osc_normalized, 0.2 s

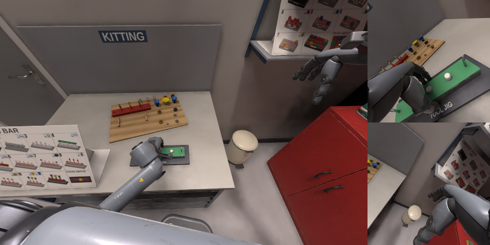R 521 -294 1266, 0 0 -100, 100 0 0, 96, tips 17 -13 122, 29 106 123, 6 107 125, -18 107 121. L 417 189 890, 1 -2 -100, -97 -23 0, 58, tips 16 -9 124, 27 -84 125, 6 -84 124, -13 -40 66. Base. Head 10 50. Camera 126 14 1501, 63 11 -77, 17 -98 0

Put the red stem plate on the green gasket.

[0.000, 0.000, 0.000, 0.000, 0.000, 0.000, -1.00, 0.000, 0.000, 0.000, 0.000, 0.000, 0.000, 0.000, 0.000, 0.000, 0.000, 0.000, 0.000, 0.001, -0.005, 0.043, 0.007, 0.002, 0.000, -0.21, 0.000, 0.000, 0.000, 0.000, 0.000, 0.000, 0.000, 0.000, 0.000, 0.000, 0.000, 0.000, 0.000, 0.000, 0.000, 0.000, 0.000]
